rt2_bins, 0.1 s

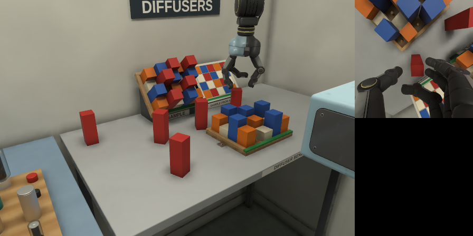R 710 -235 1006, 6 -3 -100, 71 71 2, 56, tips 0 -41 176, 30 37 178, 0 39 178, -30 -17 149. Base. Camera 22 512 1286, 77 -50 -40, -55 -83 -2

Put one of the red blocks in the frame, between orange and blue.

0 133 128 124 127 128 133 161 128 128 128 128 128 128 128 128 128 128 128 128 128 128 128
